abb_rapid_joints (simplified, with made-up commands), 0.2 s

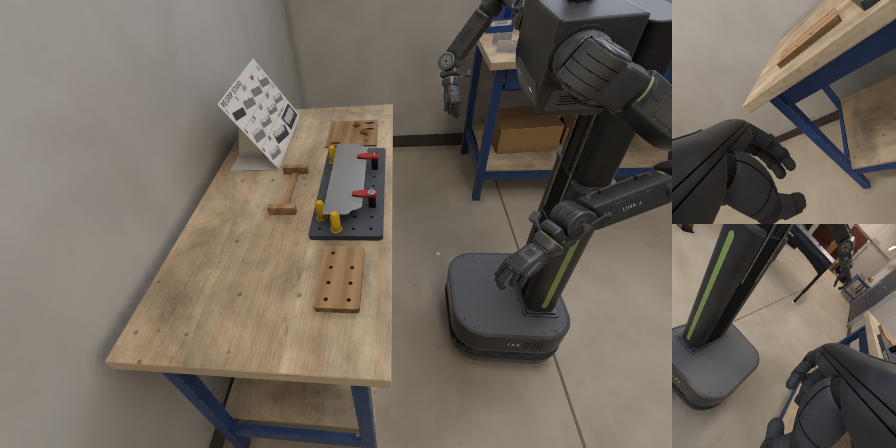R joints 13 95 -66 104 134 -48 -123, 231 -404 863, -1 1 -100, -13 99 1, 20, tips 14 17 90, 14 63 91, 6 37 62, -8 35 54, -18 34 48. L joints -61 8 31 130 14 -31 23, 193 422 849, 15 9 -99, -85 -50 -17, 22, tips 13 -22 104, 20 -57 105, 5 -57 105, -8 -34 55, -18 -33 50. Torso joints 808. Base. Camera 456 1004 1593, 17 -72 -68, -99 -12 -11
T_ROB_R: MoveAbsJ [13.3,95.2,-65.9,104.3,134.3,-47.5,-123.5], v10, fine, tool0;
T_ROB_R: g_MoveTo 20.0;
T_ROB_R: Set_thumb [13.5,17.0,90.2];
T_ROB_R: Set_index [13.6,62.5,91.4];
T_ROB_R: Set_middle [5.6,36.8,62.4];
T_ROB_R: Set_ring [-8.4,34.7,53.8];
T_ROB_R: Set_little [-18.0,34.0,47.9];
T_ROB_L: MoveAbsJ [-60.7,8.3,31.1,129.8,14.1,-31.4,23.5], v10, fine, tool0;
T_ROB_L: g_MoveTo 22.0;
T_ROB_L: Set_thumb [12.7,-22.2,104.5];
T_ROB_L: Set_index [19.5,-56.6,105.3];
T_ROB_L: Set_middle [5.3,-57.0,105.4];
T_ROB_L: Set_ring [-8.5,-34.1,55.3];
T_ROB_L: Set_little [-18.1,-33.0,49.9];
Set_torso [807.9];
Set_base [0.0,0.0,0.0];

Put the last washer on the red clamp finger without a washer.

T_ROB_R: MoveAbsJ [11.5,85.3,-67.5,92.2,133.5,-47.0,-128.7], v300, fine, tool0;
T_ROB_R: g_MoveTo 21.9;
T_ROB_R: Set_thumb [13.5,16.3,90.3];
T_ROB_R: Set_index [13.2,62.5,91.8];
T_ROB_R: Set_middle [5.6,36.9,62.5];
T_ROB_R: Set_ring [-8.4,34.8,54.6];
T_ROB_R: Set_little [-17.9,34.0,48.5];
T_ROB_L: MoveAbsJ [-60.7,8.3,31.1,129.8,14.0,-31.5,23.5], v10, fine, tool0;
T_ROB_L: g_MoveTo 21.7;
T_ROB_L: Set_thumb [13.0,-22.5,104.6];
T_ROB_L: Set_index [19.5,-56.0,105.1];
T_ROB_L: Set_middle [5.3,-57.1,105.7];
T_ROB_L: Set_ring [-8.5,-34.1,55.5];
T_ROB_L: Set_little [-17.6,-33.0,49.3];
Set_base [0.1,0.1,0.0];
